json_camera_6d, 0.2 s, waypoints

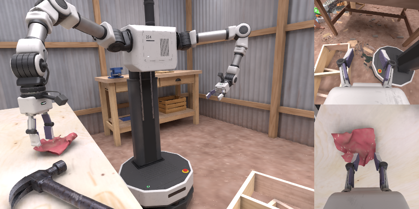R -352 103 581, 5 98 21, -21 22 -95, 41. L 345 -43 1155, -66 58 -47, -65 -13 75, 70. Camera 1035, -6 -97 -22
{"right": {"position": [-0.352, 0.103, 0.581], "rotation": [0.976, -0.003, -0.218, -0.212, 0.219, -0.952], "gripper": 0.041}, "left": {"position": [0.345, -0.043, 1.155], "rotation": [-0.376, -0.802, -0.464, -0.650, -0.129, 0.749], "gripper": 0.070}}

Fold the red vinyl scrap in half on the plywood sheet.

{"right": {"position": [-0.354, 0.104, 0.582], "rotation": [0.975, -0.011, -0.220, -0.212, 0.227, -0.950], "gripper": 0.044}, "left": {"position": [0.345, -0.043, 1.155], "rotation": [-0.376, -0.802, -0.464, -0.650, -0.129, 0.749], "gripper": 0.070}}
